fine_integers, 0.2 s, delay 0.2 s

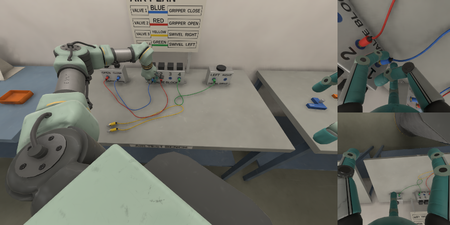R 364 -120 385, 0 0 -100, 0 100 0, 142, tips 0 -82 147, 71 41 147, -71 41 147. L 562 538 58, 29 19 -94, -78 -53 -35, 28, tips 0 -28 102, 17 -10 146, -17 -9 147. Base. Head 36 49. Camera 88 48 541, 52 39 -76, 59 -80 0
36356,-12049,38484,-44,-31385,-4,14210,0,-8184,14667,7074,4076,14673,-7073,4076,14674,56172,53757,5843,-24920,13219,-2438,2840,0,-2837,10225,1680,-968,14621,-1652,-907,14679,0,0,0,6368,8602

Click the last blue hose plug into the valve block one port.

36336,-12052,38489,-41,-31393,5,14210,0,-8180,14669,7073,4070,14675,-7073,4070,14675,56175,53734,5847,-24982,13249,-2361,2001,0,-2816,10152,880,-468,14721,-852,-507,14679,0,16,-1,6366,8602
